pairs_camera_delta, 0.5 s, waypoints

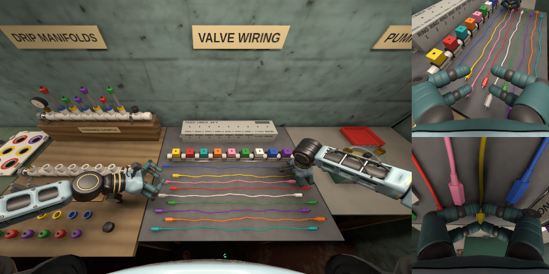R 425 178 631, 35 59 73, -9 -75 66, 0, tips 19 -7 108, 19 9 108, -19 8 110, -19 -7 109. L -159 155 522, 77 7 63, 43 68 -60, 28, tips 19 23 110, 19 -22 110, -19 -22 110, -19 22 110. Base. Head 0 49. Camera 592, 0 -66 -75

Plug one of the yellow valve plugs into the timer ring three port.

R: position x=-7 y=-37 z=-42 rotation rx=-0.4 ry=-1.5 rz=+1.2 grip=-1 thumb thumb_x=+0 thumb_y=+2 thumb_z=-1 index index_x=+0 index_y=-4 index_z=-2 middle middle_x=+0 middle_y=-5 middle_z=-4 ring ring_x=+0 ring_y=+5 ring_z=-4 | L: position x=+37 y=-21 z=+1 rotation rx=+2.1 ry=+6.0 rz=-1.8 grip=+10 thumb thumb_x=+0 thumb_y=+5 thumb_z=+1 index index_x=+0 index_y=-6 index_z=+2 middle middle_x=+0 middle_y=-6 middle_z=+2 ring ring_x=+0 ring_y=+6 ring_z=+2 | base forward=+0 left=+0 turn_left=+0.0
